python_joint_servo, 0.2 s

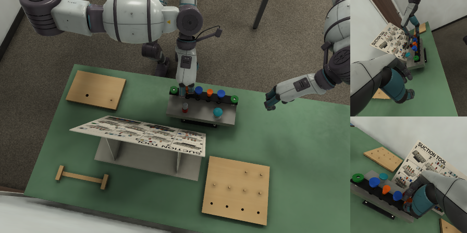R joints 139 9 -91 112 65 -94 102, 625 211 947, 1 0 -100, 100 0 1, 6, tips 23 42 152, 34 66 154, 8 72 154. L joints -22 94 68 95 124 -78 -58, 631 542 956, 0 0 -100, -42 91 0, 29, tips 21 -33 153, 33 -82 155, 9 -83 154. Torso joints 278. Base. Camera 1054 271 1772, -35 -10 -93, -19 98 -3
right.servo_j([2.429, 0.153, -1.592, 1.946, 1.143, -1.644, 1.782])
right.gripper.move(0.006)
right.move_thumb(0.023, 0.042, 0.152)
right.move_index(0.034, 0.066, 0.154)
right.move_middle(0.008, 0.072, 0.154)
left.servo_j([-0.390, 1.645, 1.181, 1.652, 2.159, -1.364, -1.004])
left.gripper.move(0.029)
left.move_thumb(0.021, -0.033, 0.153)
left.move_index(0.033, -0.082, 0.155)
left.move_middle(0.009, -0.083, 0.154)
torso.move(0.278)
base.move(0.000, 0.000, 0.000)

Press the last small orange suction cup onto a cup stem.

right.servo_j([2.428, 0.152, -1.593, 1.946, 1.140, -1.643, 1.783])
right.gripper.move(0.000)
right.move_thumb(0.024, 0.067, 0.143)
right.move_index(0.031, 0.055, 0.150)
right.move_middle(0.007, 0.057, 0.147)
left.move_thumb(0.022, -0.033, 0.153)
